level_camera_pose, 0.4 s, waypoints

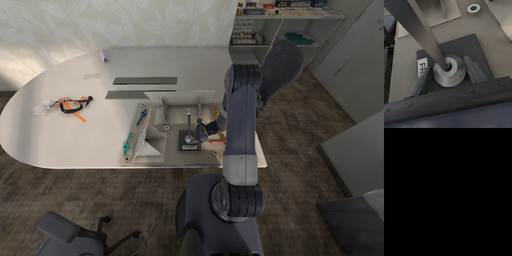R -13 729 412, -77 64 -1, -1 0 100, 62. Base. Head 0 56. Camera 779, 0 83 56, 100 0 0
R497682353423564499499500600062 B500500500 E500500

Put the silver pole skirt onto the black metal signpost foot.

R497682353423564499499500600052
